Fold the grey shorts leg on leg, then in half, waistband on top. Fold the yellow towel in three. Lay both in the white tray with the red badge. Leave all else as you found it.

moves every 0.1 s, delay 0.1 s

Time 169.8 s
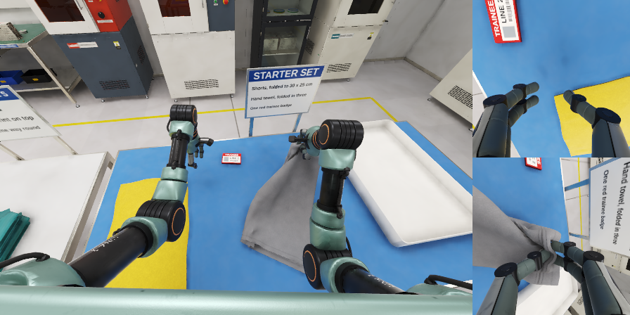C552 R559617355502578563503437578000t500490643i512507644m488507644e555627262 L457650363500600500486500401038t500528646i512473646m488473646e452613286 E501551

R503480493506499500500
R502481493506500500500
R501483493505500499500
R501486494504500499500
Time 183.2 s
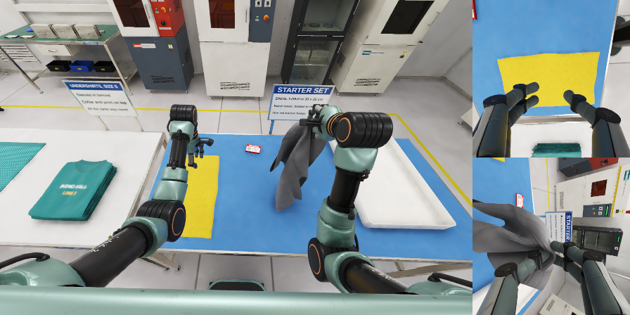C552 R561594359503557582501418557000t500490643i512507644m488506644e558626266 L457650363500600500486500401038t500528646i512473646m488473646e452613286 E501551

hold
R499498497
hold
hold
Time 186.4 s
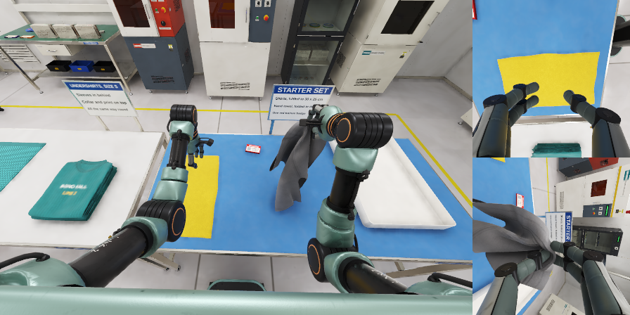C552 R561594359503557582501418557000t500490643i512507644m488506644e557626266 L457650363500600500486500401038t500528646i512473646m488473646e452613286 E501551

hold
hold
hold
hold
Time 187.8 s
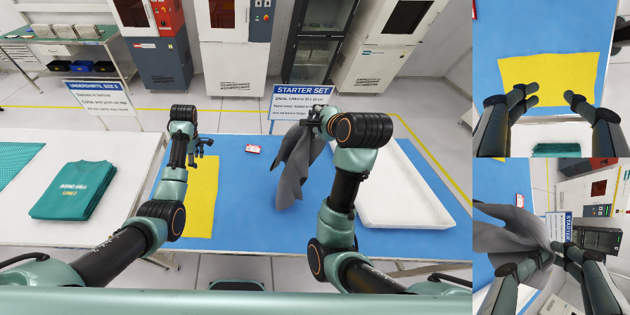C552 R561594359503557582501418557000t500490643i512507644m488506644e557626266 L457650363500600500486500401038t500528646i512473646m488473646e452613286 E501551

hold
hold
hold
hold
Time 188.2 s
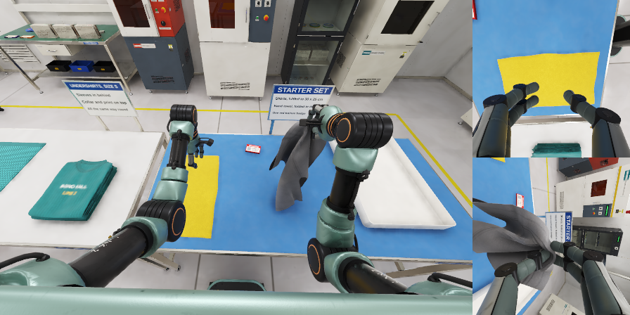C552 R561594359503557582501418557000t500490643i512507644m488506644e557626266 L457650363500600500486500401038t500528646i512473646m488473646e452613286 E501551

hold
hold
hold
hold
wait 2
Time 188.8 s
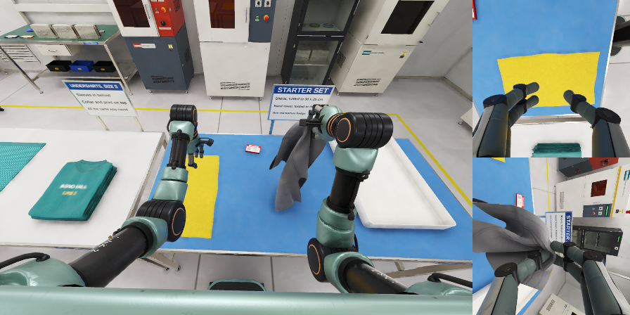C552 R561594359503557582501418557000t500490643i512507644m488506644e557626266 L457650363500600500486500401038t500528646i512473646m488473646e452613286 E501551

hold
hold
hold
hold
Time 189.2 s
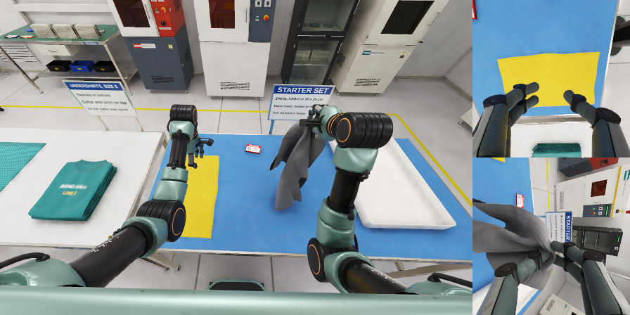C552 R561594359503557582501418557000t500490643i512507644m488506644e557626266 L457650363500600500486500401038t500528646i512473646m488473646e452613286 E501551

hold
hold
hold
hold
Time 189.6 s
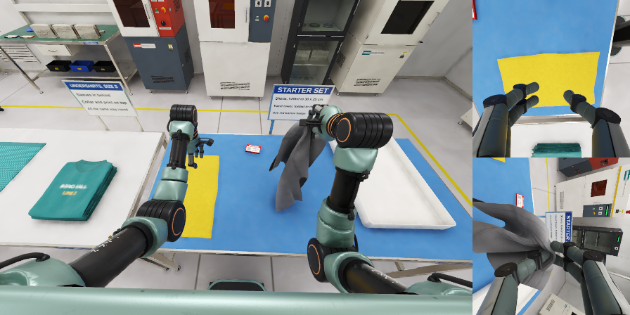C552 R561594359503557582501418557000t500490643i512507644m488506644e557626266 L457650363500600500486500401038t500528646i512473646m488473646e452613286 E501551

hold
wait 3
R498498499500500501500 L501501498501500498500t500501500i500499500m500499500
R496498499500500503500 L502504498502499496500t500502500i500498500m500498500
R495498499500500503500 L503506499502498494500
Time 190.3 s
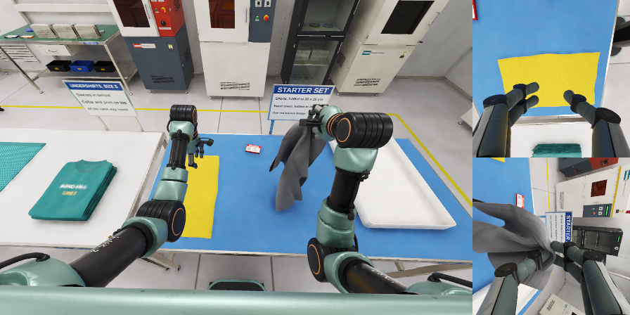C552 R560594359502557582502418557000t500490643i512506644m488506644e557625266 L458651363502600501486501401039t500528646i512473646m488473646e451614285 E501551

R494498500500499503500 L503506499503498493500t500502500i500497500m500498500
R493497500499499504500 L504506499504499493500t500502500
R493497500499500504500 L505507498504498492500t500502500i500498500m500498500
R493497500500500505500 L506506498503497491500t500502500
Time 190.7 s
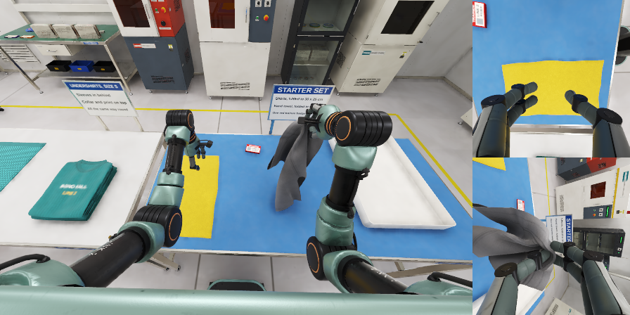C552 R558594360499558581506419558000t500490643i512506644m488506644e557625267 L460654363510599505488506401043t500530646i512470646m488471646e449616283 E501551

R492497500500500505500 L506506498503497490500t500502500i500498500m500497500
R492496501499500505500 L507505497504497489500m500498500
R491496501499499505500 L507504496504497488500t500502500i500498500m500498500
R491497500500499506500 L507503496504497488500i500498500
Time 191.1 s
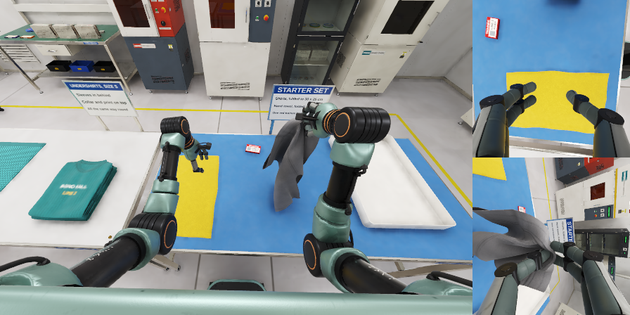C552 R555593361495559581512420559000t500490643i512506644m488506644e555624268 L463657363524596510494512401047t500532646i512469646m488469646e445619279 E501551

R491497500500500506500 L507501496504497488500t500502500i500498500m500498500
R491497501499500506500 L507500495504496487500t500502500
R491496501499500506500 L508499495503496487500t500502500i500498500m500497500
R491497501500500507500 L507497494503496487500t500502500
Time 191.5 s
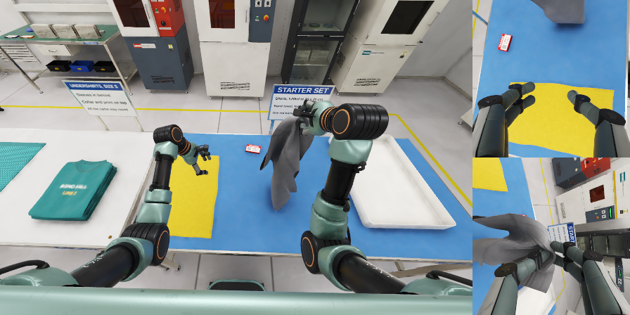C552 R551592362488559580519422560000t500490643i512506644m488506644e553623270 L467658361543589518503519402051t500534646i512467646m488467646e440624272 E501551

R490497501500499507500 L508495494503495486500t500502500i500497500
R490497501499499506500 L507494493502495486500t500502500
R491496501499500506500 L507493492502495486500t500502500i500497500m500498500
R491497501499500507500 L506491492502496486500t500502500
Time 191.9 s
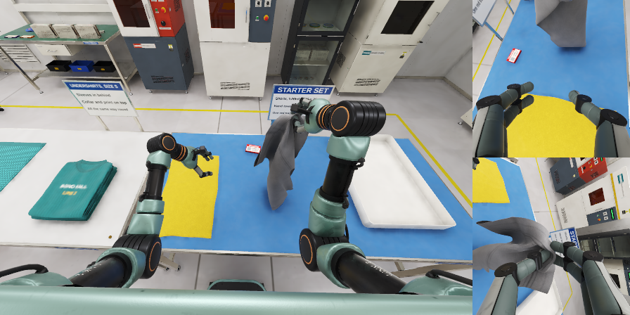C552 R546592363482558579526425561000t500490643i512506644m488506644e552622271 L471656359558578525514520403055t500537646i512464646m488465646e435627266 E501551

R491496501500500507500 L506490492501496486500t500502500i500498500m500497500
R491496501500500506500 L505489492501496486500t500502500
R491497501499499506500 L505489491500496486500t500502500i500498500m500497500
R491497501499499506500 L504488490500496487500t500502500m500498500
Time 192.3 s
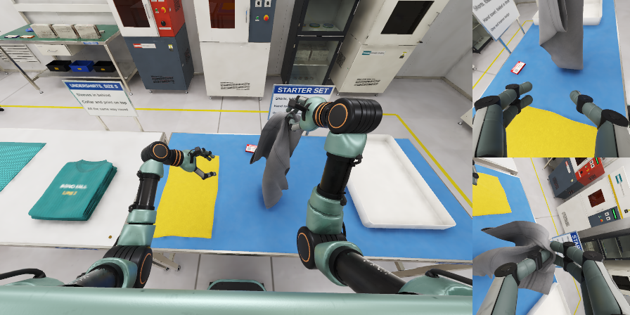C552 R542591364477557579533428562000t500490643i512506644m488506644e551622272 L473651356571564530524517405059t500539645i512463646m488462646e430629260 E501551

R492497500499500506500 L503487490500496487500t500502500i500498500m500498500
R492497500500500505500 L503487491500496488500
R493497500500500505500 L502487491499496488500t500502500i500498500m500498500
R494498500499500505500 L502487492499497489500
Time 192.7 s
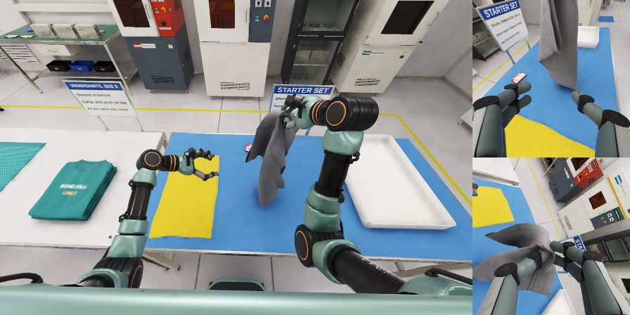C552 R539590365472556578538432563000t500490643i512506644m488506644e550621273 L475647353579552534532512406063t500540645i512461646m488461646e427630255 E501551

R494498500499500505500 L501488492499498490500t500502500i500497500m500498500
R494497500500499504500 L501489492499498491500t500502500
R495497500500499503500 L501489493499498491500t500503500i500497500m500498500
R496497500500500503500 L501491493499498493500t500502500
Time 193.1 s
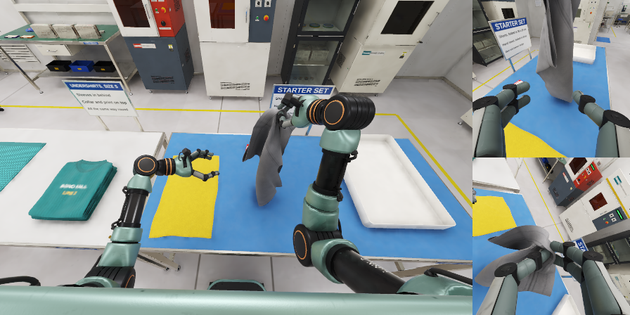C552 R536590366468555577542435564000t500490643i512506644m488506644e549621273 L476641350585539536538504407067t500542645i512458646m488459646e423630250 E501551

R497498499500500503500 L500492494499498494500
R498498499
hold
hold
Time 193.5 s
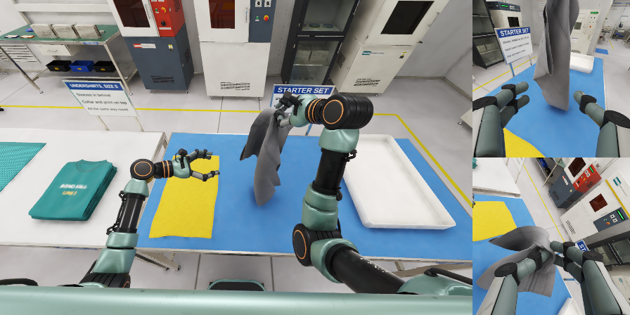C552 R534589367466554577544437564000t500490643i512506644m488506644e548621274 L476638349586533538540500408070t500544645i512457646m488458646e422630248 E501551

hold
hold
hold
R501498497 L501498497
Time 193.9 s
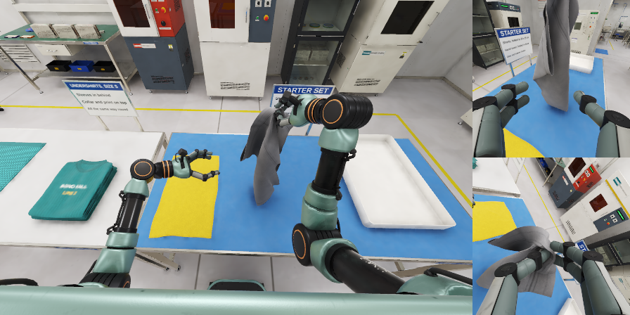C552 R534589367466554577544437564000t500490643i512506644m488506644e548621273 L476638349587533538540500408070t500544645i512457646m488458646e422630248 E501551

hold
hold
hold
hold
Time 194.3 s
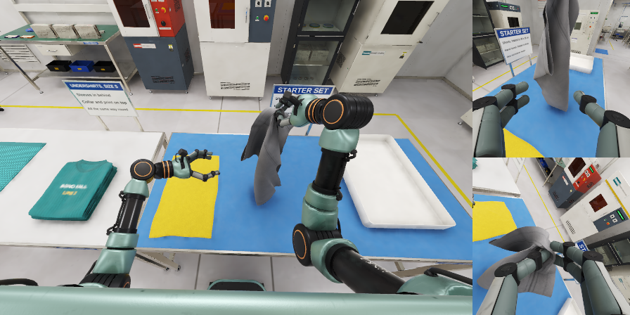C552 R535589367466554577544437564000t500490643i512506644m488506644e549621274 L476638349587533538540500408070t500544645i512457646m488458646e422630248 E501551

hold
hold
R501498498
hold
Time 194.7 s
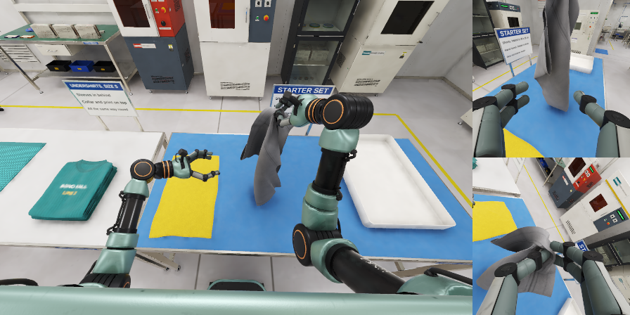C552 R535589367466554577544437564000t500490643i512506644m488506644e549621273 L476638349587533538540500408070t500544645i512457646m488458646e422630248 E501551

hold
hold
hold
hold
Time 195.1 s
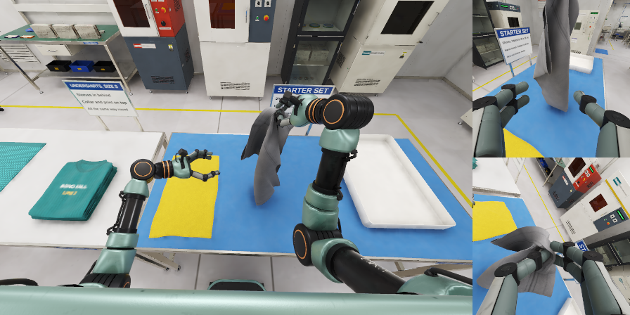C552 R535589367466554577544437564000t500490643i512506644m488506644e549621274 L476638349587533538540500408070t500544645i512457646m488458646e422630248 E501551

hold
hold
hold
hold
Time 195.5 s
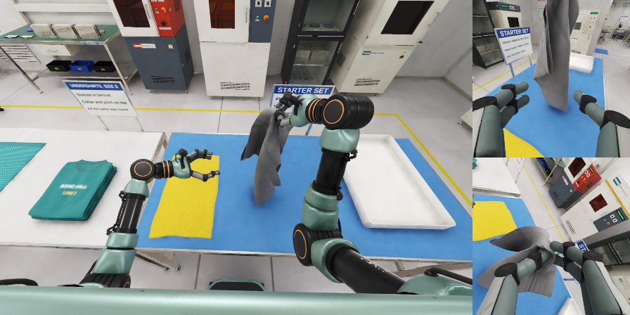C552 R535589367466554577544437564000t500490643i512506644m488506644e549621274 L476638349587533538540500408070t500544645i512457646m488458646e422630248 E501551

hold
hold
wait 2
L506499501499500499500i500501500
L513499505498500499500t500499500m500501500
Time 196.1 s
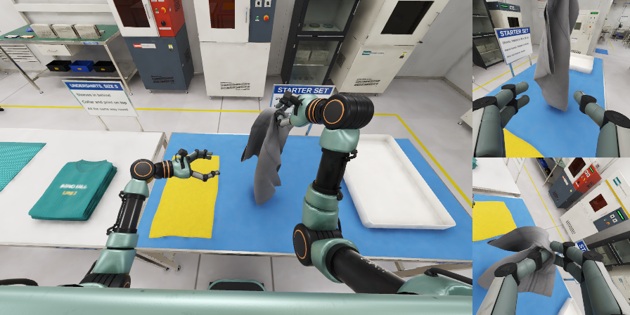C552 R535589367466554577544437564000t500490643i512506644m488506644e549621274 L476638349587533538540500408070t500544645i512457646m488458646e422630248 E501551

L518499508497500499500
L521499509496500499500
L523501509496499499500t500496500i500504500m500503500
L524501510496499499500t500499500i500501500m500501500
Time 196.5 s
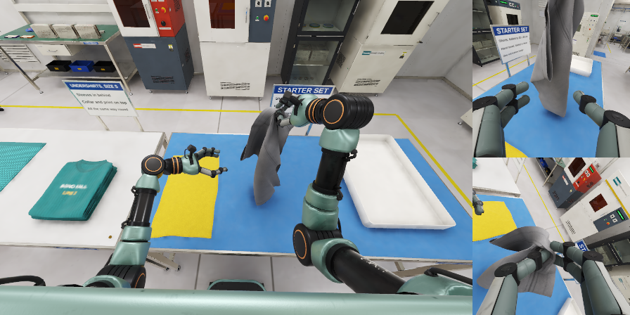C552 R535589367466554577544437564000t500490643i512506644m488506644e549621273 L485638353587533536540494409067t500543645i512458646m488459646e432631253 E501551

L524501510496499499500t500496500i500504500m500503500
L524500511497500499500t500499500i500501500m500501500
L523502510498500500500
L522502510t500499500
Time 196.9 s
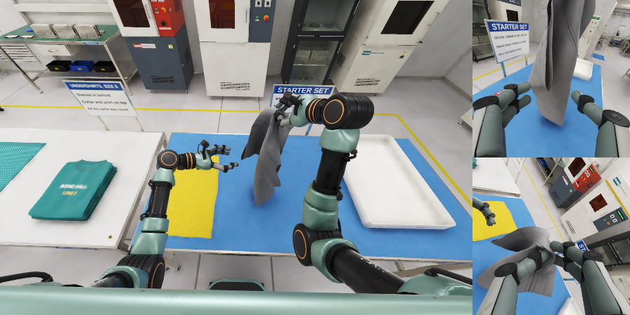C552 R535589367466554577544437564000t500490643i512506644m488506644e549621274 L496640358587534535540489409063t500540645i512461646m488461646e442629259 E501551

L520503509t500496500i500503500m500503500
L519504508t500497500
L516504507t500495499i500505500m500505500
L515504507t500498500i500503500m500503500
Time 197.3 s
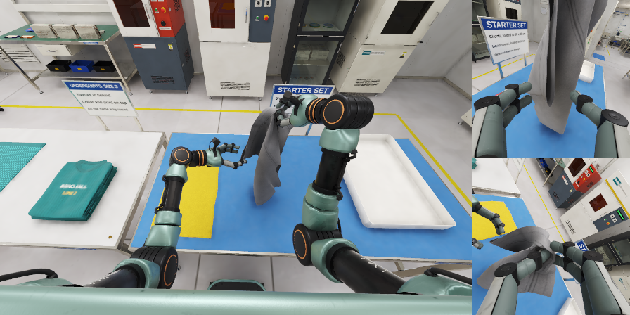C552 R535589366466554577544437564000t500490643i512506644m488506644e549621273 L504642362587534535540489409057t500537645i512463646m488463646e449627262 E501551

L512505505t500495500i500503500m500503500
L510504504t500499500i500503500m500503500
L508504503t500496500i500504500m500504500
L506503502t500501500i500501500m500501500
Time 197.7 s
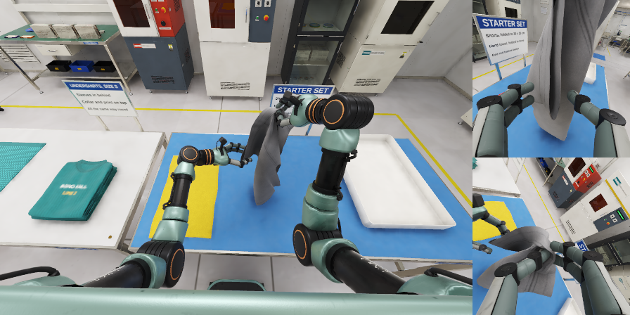C552 R535589366466554577544437564000t500490643i512506644m488506644e549621273 L509644365587534535541489409050t500534645i512467646m488467646e452626265 E501551

Lt500501500
hold
Lt500498500i500503500m500503500
Lt500494500i500504500m500504500
Lt500497500i500503500m500503500
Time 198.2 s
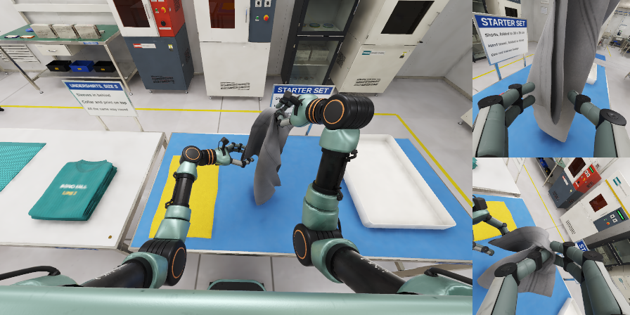C552 R535589366466554577544437564000t500490643i512506644m488506644e549621273 L510645365587534535541489409048t500533645i512468646m488468646e453626265 E501551

Lt500493499i500505499m500505499
Lt500498500i500503500m500503500
Lt500496500m500503500
Lt500491498i500507499m500507499
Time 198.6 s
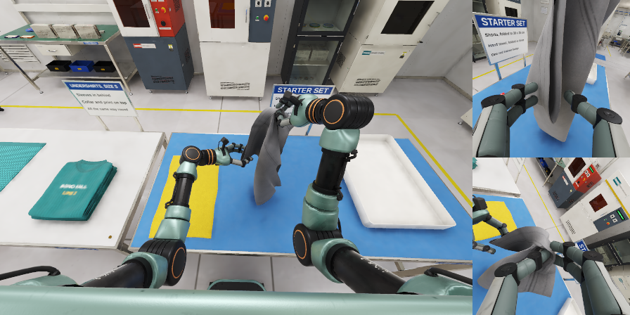C552 R535589366466554577544437564000t500490643i512506644m488506644e549621273 L510645365587534535541489409038t500528645i512472646m488472646e453626265 E501551

Lt500499500i500501500m500500501
Lt500493498i500506499m500506499
Lt500503502i500500501m500500501
Lt500497500i500503500m500503499
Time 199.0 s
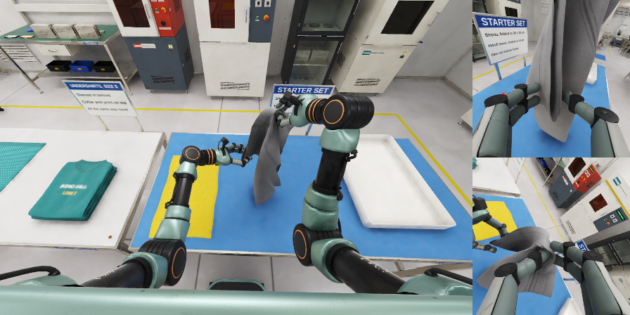C552 R535589366466554577544437564000t500490643i512506644m488506644e549621273 L510645365587534535541489409029t500523645i512477646m488477646e453626265 E501551

Lt500500502i500501501m500502501
Lt500495499i500504499m500504499
Lt500488496i500509498m500510498
Lt500498500i500501500m500501500
Lt500494498i500505499m500504499
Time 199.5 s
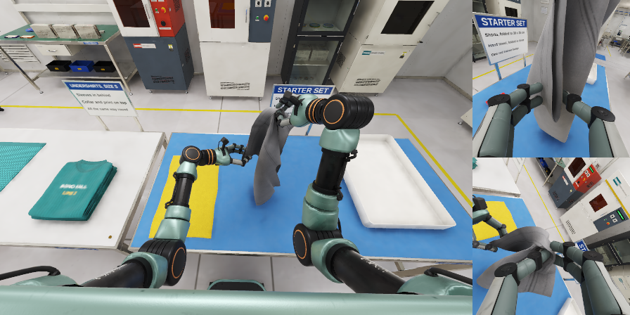C552 R535589366466554577544437564000t500490643i512506644m488506644e549621273 L510645365587534535541489409020t500518644i512481645m488481646e453626265 E501551

Lt500504502i500498501m500498501
Lt500496499i500503499m500504499
Lt500492497i500507498m500508498
Lt500484493i500513496m500513496
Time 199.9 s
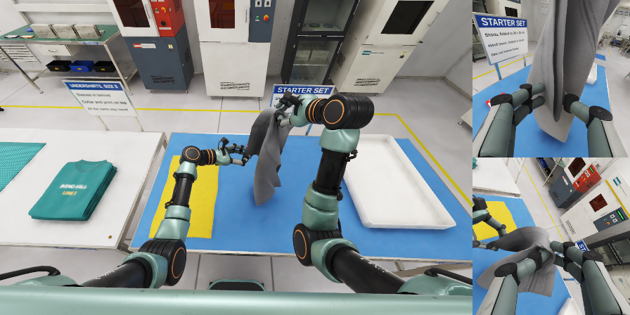C552 R535589366466554577544437564000t500490643i512506644m488506644e549621273 L510645365587534535541489409014t500514644i512483645m488484645e453626265 E501551

Lt500484493i500514496m500513496
Lt500488495i500511496m500511496
Lt500490496i500510497m500510497
Lt500489495
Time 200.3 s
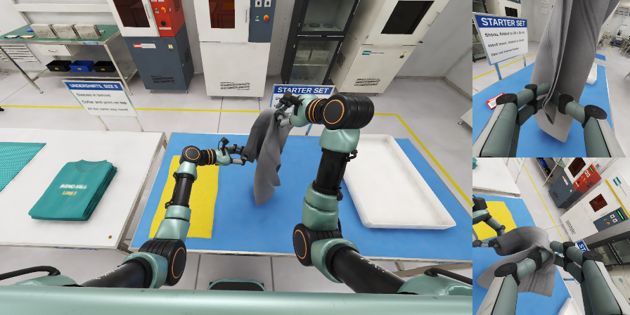C552 R535589366466554577544437564000t500490643i512506644m488506644e549621273 L510645365587534535541489409000t500505640i512491643m488492643e453626265 E501551

Li500510496m500510496
Lt500488494i500511495m500511495
hold
hold
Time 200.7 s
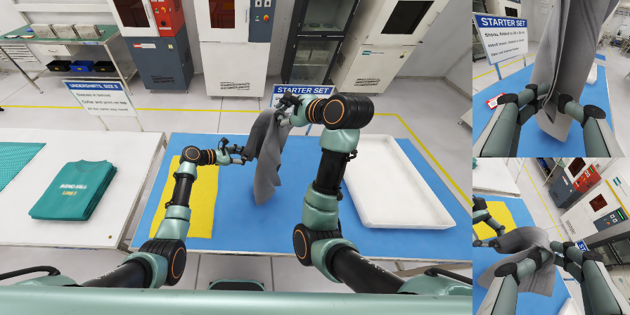C552 R535589366466554577544437564000t500490643i512506644m488506644e549621273 L510645365587534535541489409000t500505641i512491644m488492644e453626265 E501551

Lt500488494
hold
hold
Li500512495m500512495
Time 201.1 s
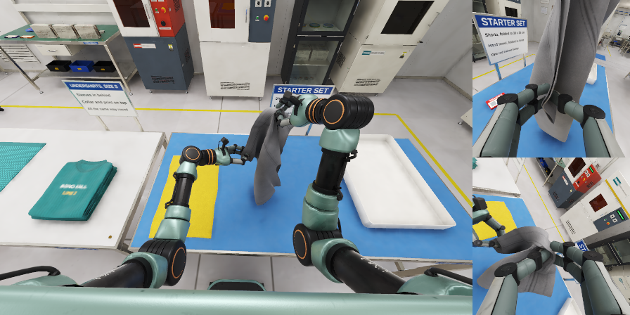C552 R535589366466554577544437564000t500490643i512506644m488506644e549621273 L509645366587534535541489409000t500505641i512492644m488492644e453626265 E501551

hold
L499499499
Lt500487493
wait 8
R500499497 L495497498501499500500
L491494497502499501500
R500500496 L488492496503499502500
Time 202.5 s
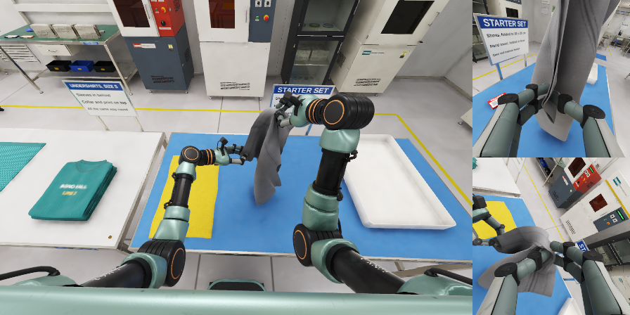C552 R535589366466554577544437564000t500490643i512506644m488506644e549621273 L507644365587534536542490410000t500505641i512492644m488492644e452626264 E501551

R500500495 L486491496504499503500
R500500494 L484489496504498503500
R500500494 L483488496505498504500
R500501494 L482487496505498505500
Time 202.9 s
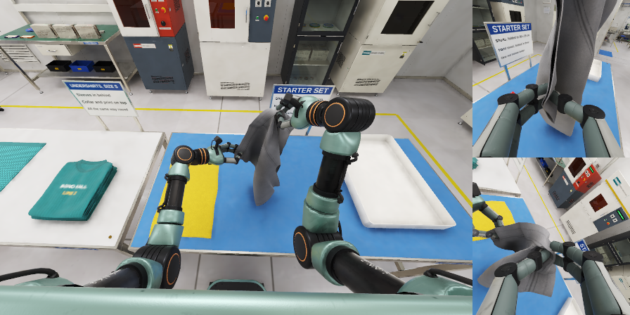C552 R535590365466554577544437564000t500490643i512506644m488506644e549622272 L501640364584536540544498410000t500505641i512491644m488492644e449628261 E501551

R500501494 L482485496505498505500
R500501494 L482483496506498505500
R500501494 L481483495506498506500
R501501494500499500500 L480482494506498507500
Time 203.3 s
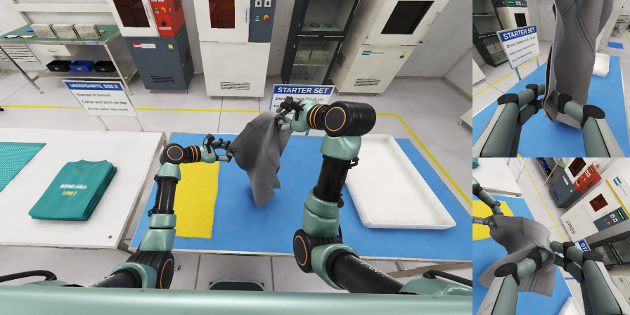C552 R535591363466554577544437564000t500490643i512506644m488506644e549623270 L493634363579540546547509412000t500505641i512491644m488492644e445629259 E501551

R501501493 L481480494506497507500
R501501493 L482479495506497507500
R501501493 L483479494507497508500
R500501493 L483478494507497509500
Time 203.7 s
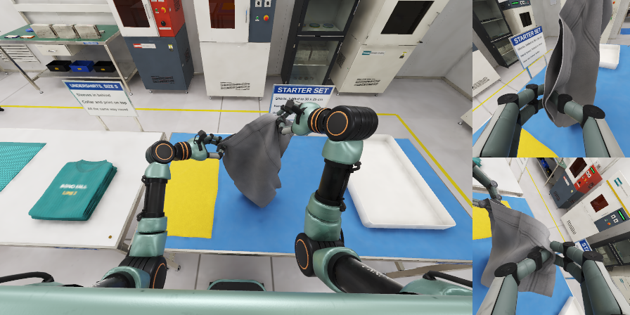C552 R535592361465554577543437564000t500490643i512506644m488506644e550624268 L484625362572544553549523416000t500505641i512491644m488492644e440630256 E501551

R500501493 L483478494506497509500
R501501493 L484477494506498509500
R501502494 L485476494506497509500
R501502494500499500500 L487476495506497510500
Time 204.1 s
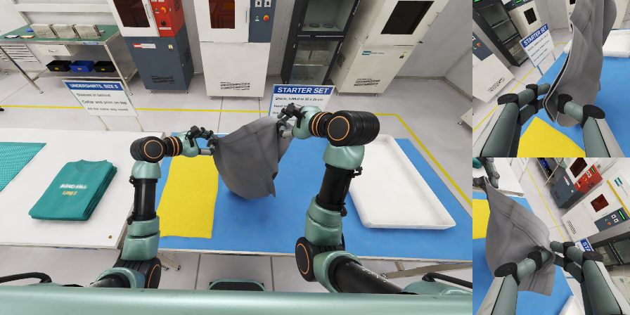C552 R536594358465554577543437564000t500490643i512506644m488506644e550625266 L477616360564548561548537420000t500505641i512491644m488492644e438630257 E501551

R501501494 L488476495505497510500
R501500494 L489476494505497510500
R500501494 L490476494505497510500
R500501494 L491477494505498509500
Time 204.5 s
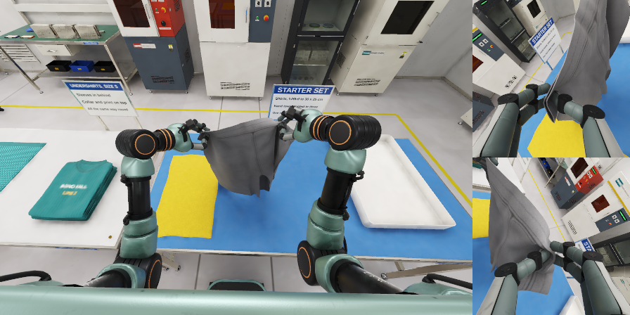C552 R536594357465554576543437565000t500490643i512506644m488506644e551626264 L472607358554551566545549425000t500505641i512491645m488492644e438629259 E501551

R501501494 L491479494504498509500
R501500495 L492480495504497508500
R501500496 L494481496504497507500
R501500496 L495484496503498507500
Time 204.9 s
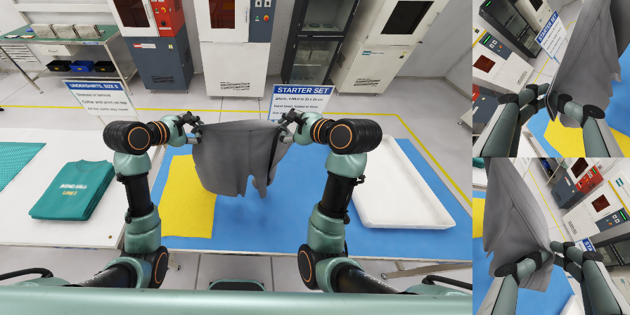C552 R536595355465554576543437565000t500490643i512506644m488506644e551627262 L468598357544553572541560431000t500505641i512492645m488492644e443628264 E501551

R501500496 L496487496502499506500
L497492497501499503500m500512495
hold
hold
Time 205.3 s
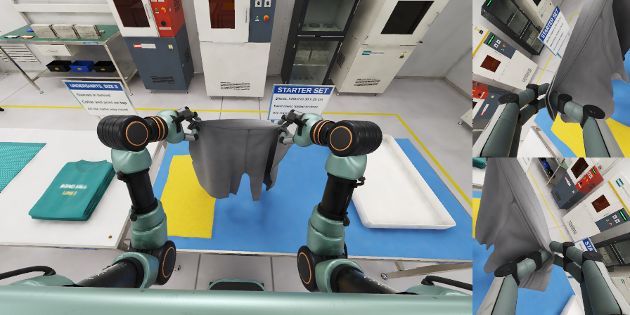C552 R536596354464554576543437565000t500490643i512505643m488506644e551627262 L467595356541554574538563432000t500505642i512492645m488493645e446627266 E501551

Lt500486493i500512494
hold
hold
L499499498i500513494m500513494
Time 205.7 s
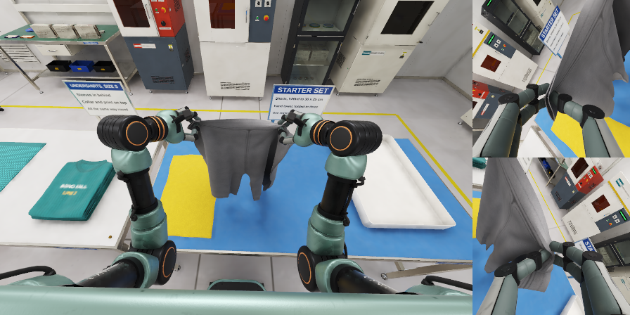C552 R536596354465554576543437565000t500490643i512505643m488506644e551627262 L467595356541554574538563432000t500505642i512492645m488492645e446627266 E501551

hold
hold
hold
Lt500485492
